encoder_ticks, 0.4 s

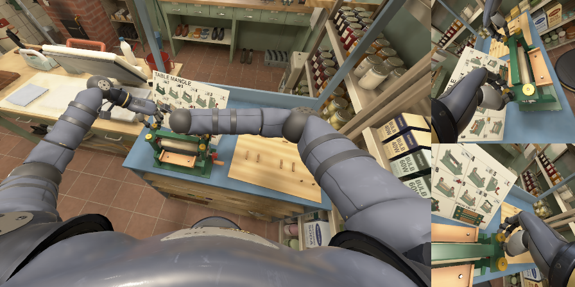R joints 69 -1 -92 90 38 -109 121, 483 68 219, 0 0 -100, 83 -56 0, 12, tips 6 34 123, 25 60 124, 3 61 124, -10 41 59, -21 40 53. L joints 33 47 -26 86 87 -83 -63, 522 296 219, 0 0 -100, -20 98 0, 6, tips 33 -39 121, 24 -63 125, 4 -56 123, -10 -40 59, -21 -40 53. Torso joints 910. Base. Camera 121 6 746, 52 3 -85, 6 -100 0
2833,2035,999,3071,2480,808,3421,12,6,34,123,25,60,124,3,61,124,-10,41,59,-21,40,53,2429,2587,1751,3028,3035,1101,1336,6,33,-39,121,24,-63,125,4,-56,123,-10,-40,59,-21,-40,53,910,0,0,2048

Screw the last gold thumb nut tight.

2833,2033,998,3070,2479,805,3422,0,15,48,119,24,55,123,4,53,121,-10,42,57,-21,41,51,2429,2589,1750,3032,3038,1094,1336,0,21,-61,113,21,-44,120,5,-48,119,-11,-42,57,-21,-40,52,911,0,0,2048
